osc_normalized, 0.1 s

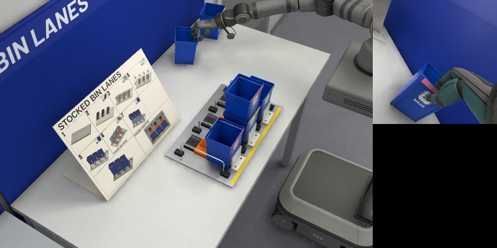R 734 104 101, 40 19 -90, 80 40 44, 0, tips 13 29 105, 17 41 105, 3 43 105. Base. Camera 11 1348 1159, 36 -57 -74, -85 -52 -1

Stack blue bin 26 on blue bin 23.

[0.001, 0.002, 0.003, 0.000, 0.000, 0.000, 1.00, 0.011, 0.051, -0.039, -0.007, -0.032, -0.021, 0.004, -0.017, -0.008, 0.000, 0.000, 0.000]
